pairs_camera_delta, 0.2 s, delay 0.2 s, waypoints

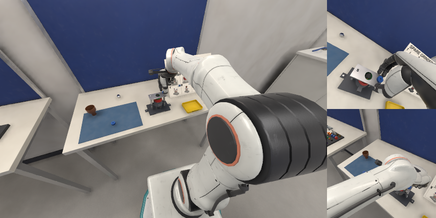R 3 -122 739, 0 70 71, -23 -69 68, 36, tips 22 38 176, 34 95 178, 9 95 178, -14 57 94, -30 56 84. Camera 592, 0 -70 -72

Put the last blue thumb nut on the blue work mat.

position x=+0 y=+0 z=-1 rotation rx=+0.4 ry=+11.4 rz=+11.3 thumb thumb_x=+0 thumb_y=-1 thumb_z=+0 index index_x=+0 index_y=-1 index_z=+0 middle middle_x=+0 middle_y=+0 middle_z=+0 ring ring_x=+0 ring_y=+0 ring_z=+0 little little_x=+0 little_y=+0 little_z=+0
